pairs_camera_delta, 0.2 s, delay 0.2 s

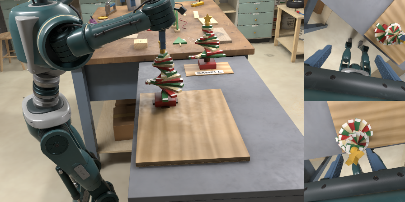R 42 -233 1334, 5 89 46, 6 45 -89, 58. L -107 -438 1443, 7 88 46, 44 39 -81, 110. Base. Camera 708, -7 -88 -47

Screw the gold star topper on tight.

R: position x=+0 y=+0 z=+0 rotation rx=-2.7 ry=-43.4 rz=-22.6
